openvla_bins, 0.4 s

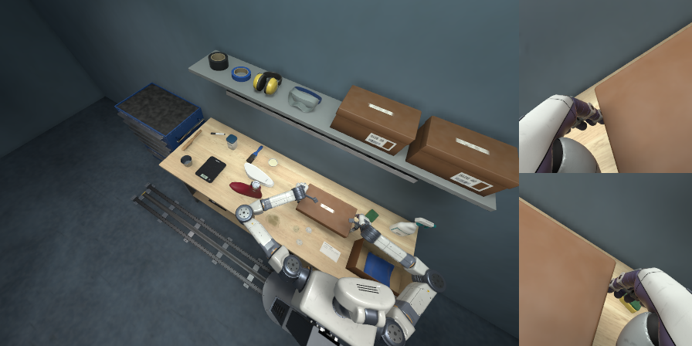R 595 319 1161, -11 45 89, 57 -70 43, 96, tips 15 -12 122, 21 104 124, 4 106 125, -12 107 122, -28 103 103. L 288 146 1246, 2 53 85, -48 75 -46, 96, tips 14 12 123, 20 -97 126, 4 -106 126, -13 -107 122, -28 -103 103. Base. Camera 1342, 5 -50 -87

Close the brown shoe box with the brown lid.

173 177 100 128 128 128 221 123 129 128 128 124 129 128 128 128 128 128 128 128 128 128 173 177 99 128 128 127 255 128 128 128 128 127 128 128 128 128 128 128 128 128 128 128 128 128 128
